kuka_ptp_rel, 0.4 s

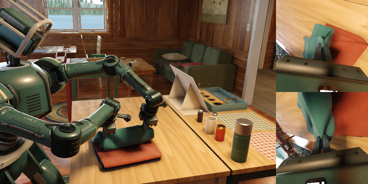R joints 79 11 -88 93 -79 66 -133, 357 122 909, -28 47 -84, 41 -73 -55, 8. L joints 101 15 -125 63 104 -97 -110, 532 224 909, -23 45 -86, 42 -75 -51, 8. Torso joints 367. Base. Camera 665 -904 1462, -14 94 -31, 99 15 1

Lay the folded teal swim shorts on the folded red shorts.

R: PTP_REL {A1 -2.52, A2 2.61, A3 -0.10, A4 -1.24, A5 0.46, A6 -0.59, A7 -4.85}
R: GRIP(4.4)
L: PTP_REL {A1 -2.89, A2 -3.17, A3 0.68, A4 -4.64, A5 -1.05, A6 1.59, A7 -0.64}
L: GRIP(4.1)
